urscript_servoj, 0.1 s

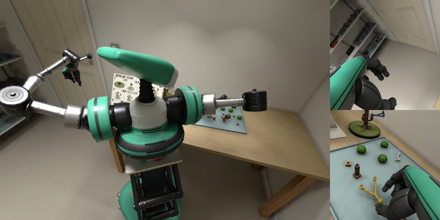R joints 67 124 -97 117 144 -27 -44, 288 -469 60, 1 35 -94, 100 0 1, 15, tips 15 26 125, 15 68 126, 6 44 74, -10 40 66, -22 39 60. L joints -8 110 35 115 82 -83 67, 475 369 331, 0 0 -100, -85 -53 0, 45, tips 15 -16 124, 24 -76 125, 6 -77 125, -10 -40 66, -21 -39 59. Torso joints 243. Base. Camera -513 91 835, 74 -23 -63, -28 -96 3
servoj([1.1764, 2.1690, -1.6894, 2.0380, 2.5094, -0.4791, -0.7646]) # right
rq_move(215) # right
set_thumb([0.015, 0.026, 0.125]) # right
set_index([0.015, 0.068, 0.126]) # right
set_middle([0.006, 0.044, 0.074]) # right
set_ring([-0.010, 0.040, 0.066]) # right
set_little([-0.022, 0.039, 0.060]) # right
servoj([-0.1321, 1.9219, 0.6071, 2.0031, 1.4246, -1.4550, 1.1654]) # left
rq_move(134) # left
set_thumb([0.015, -0.016, 0.124]) # left
set_index([0.024, -0.076, 0.125]) # left
set_middle([0.006, -0.077, 0.125]) # left
set_ring([-0.010, -0.040, 0.066]) # left
set_little([-0.021, -0.039, 0.059]) # left
set_torso([0.243])
set_base([0.000, 0.000, 0.0000])

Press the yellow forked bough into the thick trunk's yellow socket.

servoj([1.1790, 2.1617, -1.6974, 2.0326, 2.5095, -0.4740, -0.7690]) # right
rq_move(216) # right
set_ring([-0.010, 0.041, 0.067]) # right
set_little([-0.021, 0.039, 0.060]) # right
set_base([0.000, 0.000, -0.0003])
